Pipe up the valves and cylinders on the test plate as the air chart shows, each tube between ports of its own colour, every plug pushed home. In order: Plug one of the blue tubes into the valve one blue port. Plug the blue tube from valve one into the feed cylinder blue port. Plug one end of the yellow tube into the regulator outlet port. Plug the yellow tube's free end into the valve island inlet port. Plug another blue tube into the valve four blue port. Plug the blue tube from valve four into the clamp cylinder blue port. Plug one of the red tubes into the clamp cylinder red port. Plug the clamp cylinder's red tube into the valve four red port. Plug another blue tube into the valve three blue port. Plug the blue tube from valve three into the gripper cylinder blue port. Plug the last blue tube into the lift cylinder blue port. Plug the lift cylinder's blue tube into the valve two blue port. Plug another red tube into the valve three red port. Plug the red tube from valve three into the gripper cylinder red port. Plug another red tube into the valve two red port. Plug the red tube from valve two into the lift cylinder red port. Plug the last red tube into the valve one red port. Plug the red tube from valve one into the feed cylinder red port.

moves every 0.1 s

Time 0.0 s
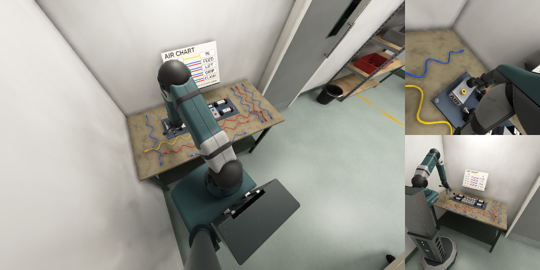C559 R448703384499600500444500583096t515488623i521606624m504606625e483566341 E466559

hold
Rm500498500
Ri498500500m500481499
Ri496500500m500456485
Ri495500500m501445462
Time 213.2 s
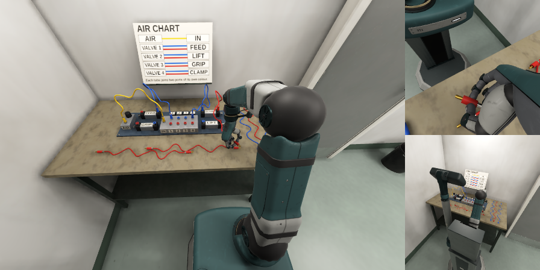C548 R545636357559581498428552454001t518535605i520557607m507545562e543539296 E500549

R456493533534509503500t503519489i502481486
R456492533533510506500t504520489i504481486
R454491533532510509500
R452491532531510512500
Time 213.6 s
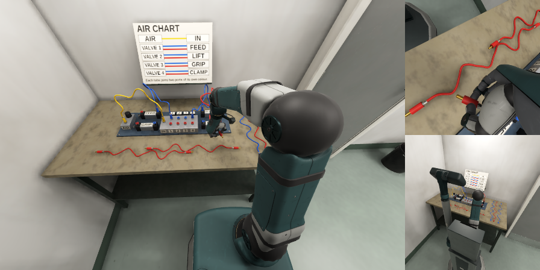C548 R526633372555579527420559490001t517535605i519557607m507545562e540536287 E500549

R450491532530509515500
R449491532529508518500
R450491531528508520500
R453492530526507521500
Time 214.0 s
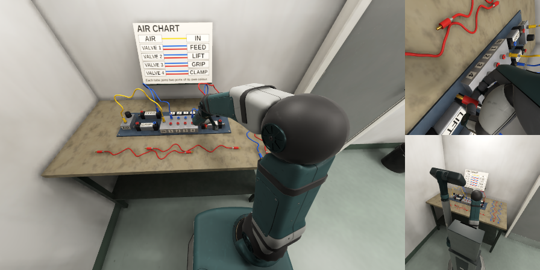C548 R506629386542575552409537521000t518536605i519557607m507545562e538535284 E500549

R458494529524505520500
R465499528520503517500
R474503526515503514500
R484507523510502509500
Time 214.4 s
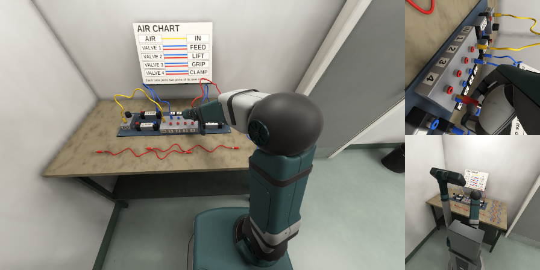C548 R492627399529567569406506533000t518536605i519557607m507545562e535537289 E500549

R493510518506502505500
R499508511
R500503504t503516492i504484489
R500500500501500500500t503512494i503487491m500501499
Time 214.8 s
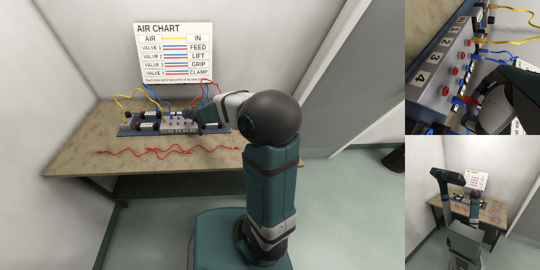C548 R490630404527565571406500535001t518535605i519557607m507545562e532540294 E500549

Rt502507497i502491494
hold
hold
hold
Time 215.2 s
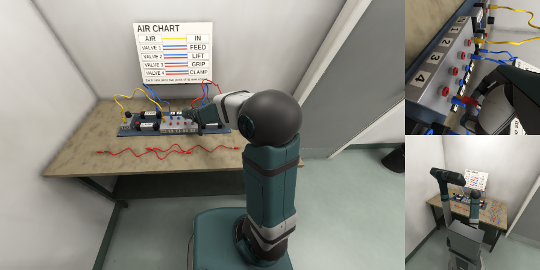C548 R490630404527564572406500535002t518535606i519557607m507546562e532540294 E500549

hold
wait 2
Rm500499501
R500502500
R500506501
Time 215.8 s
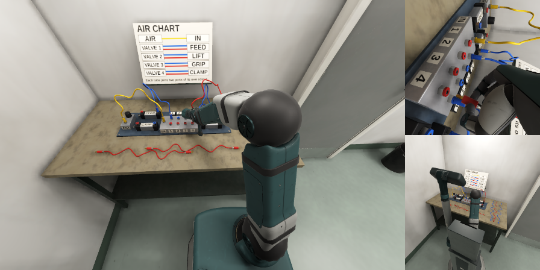C548 R490630404527564572406500535001t518535606i519557607m507545562e532540295 E500549

R500509501
R500510500
R500508500
R499508500
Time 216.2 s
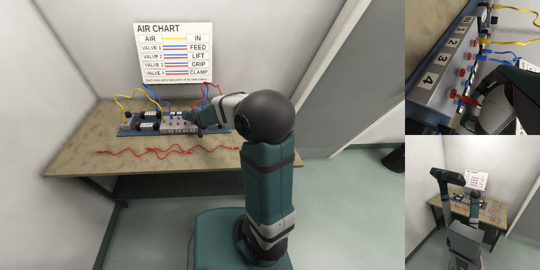C548 R490634404527564572406500535001t518535606i519557607m507545562e532541297 E500549

R499506500
hold
R500501499
R499501498
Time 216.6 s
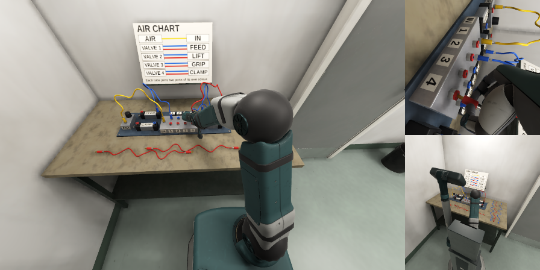C548 R490635404527564572406500535001t518535605i519557607m507545562e531541297 E500549

R499501496500499500500
R498502495t502510496i502490494
R499502496t503513494i503487492
Rt503515493i503485490
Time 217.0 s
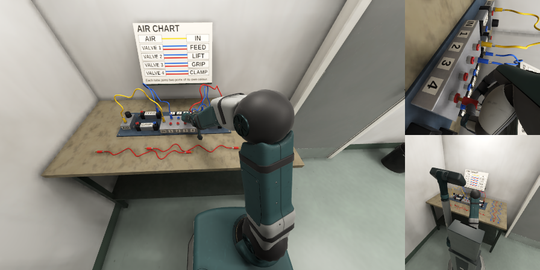C548 R489636402526564572406500534001t518535605i518557607m507545562e531541297 E500549

R500502499t504517491i504484488
Rt503519490i504482487
Rt504520489i505481486
hold
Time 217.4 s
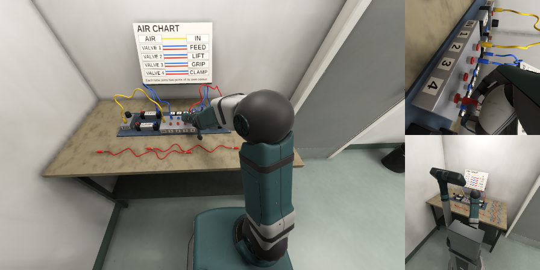C548 R489636402526564572406500534001t518535606i518557607m507545562e531541297 E500549

hold
hold
R500506499
R501511499
R501514498
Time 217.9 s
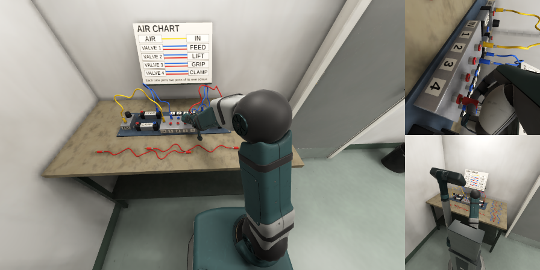C548 R489637402526564573406500534001t517535605i518558607m507545562e531541298 E500549

R502514498
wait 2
R501508499t504520488i505481487
hold
R501507499
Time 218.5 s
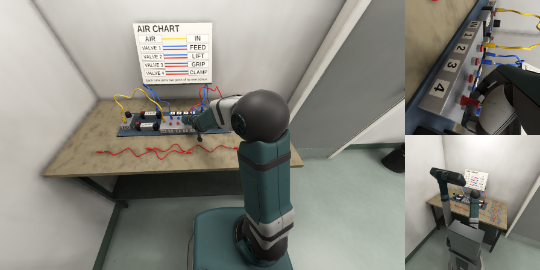C548 R489638402526564573406499534001t517535605i518558607m507545562e530542298 E500549

R501502500
R501498500
R501497500
hold
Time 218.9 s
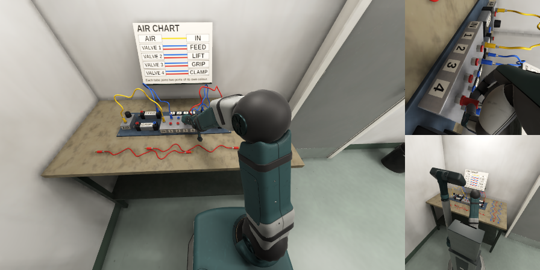C548 R489638402526564572406500534001t517535606i518558608m507545562e531541297 E500549

hold
Rt501511494i502489494
Rt499500500i500499500
Rt500498500i500502500
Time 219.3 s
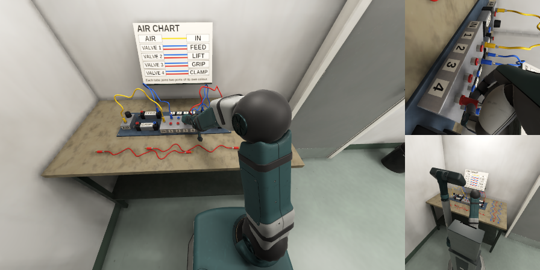C548 R489638402526564572406500534001t517535606i518558608m507545562e531541297 E500549

Rt500495500i500504499
Rt500494500i499507499m500499503
Rt500494500i499507499m500499507
R500500500t500498500i499503500m500499509
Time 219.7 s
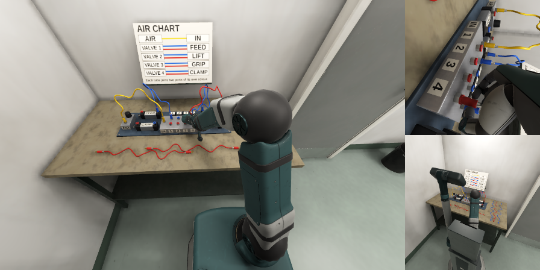C548 R489638402526564572406500534011t517529606i518565607m507544565e531541297 E500549

hold
Rm499500505
R499501500
Rm499500504
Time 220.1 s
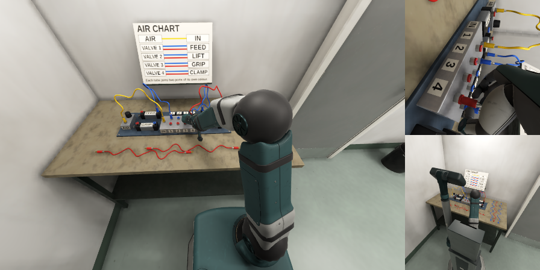C548 R489637402526564572406500534010t517529606i517565607m506543571e531541297 E500549

R500502501m500501504
Rm500501505
hold
hold
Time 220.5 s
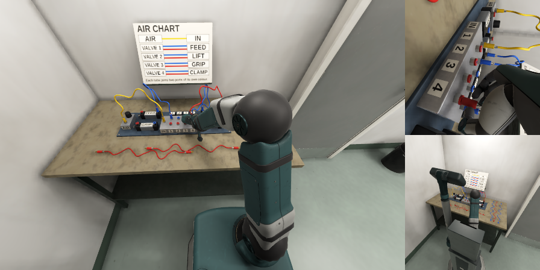C548 R489637402526564572406500534010t517529606i517565607m506543574e531541297 E500549

R497499492500499500500t500498500i500502500m500502504
R494495483500498500500
R491488475500496500500m500501501
R491482472499496500500m500500498
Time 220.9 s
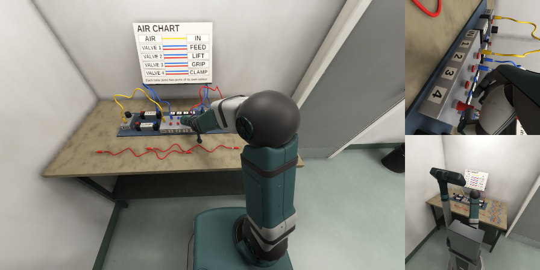C548 R488636397524564573405500532013t517527606i517567608m506545577e532539292 E500549

R495480472498496499500
R502482474496497497500
R517489476491498492500m500499499
R533497478487500487500
